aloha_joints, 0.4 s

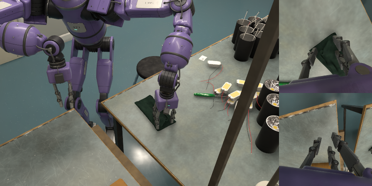R joints 127 48 -87 113 82 -74 75, 543 71 159, 24 9 -97, -35 94 0, 30. L joints 81 106 -80 101 99 -57 -151, 481 499 24, 0 0 -100, 25 -97 0, 61. Torso joints 358. Camera 1321 472 965, -73 -8 -68, -11 99 0
[1.414, 1.850, -1.390, 1.761, 1.736, -0.988, -2.636, 0.47, 2.213, 0.841, -1.516, 1.976, 1.431, -1.299, 1.306, 0.24, 0.358]

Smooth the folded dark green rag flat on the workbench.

[1.410, 1.850, -1.391, 1.755, 1.740, -0.985, -2.645, 0.51, 2.213, 0.841, -1.516, 1.975, 1.431, -1.299, 1.306, 0.23, 0.358]
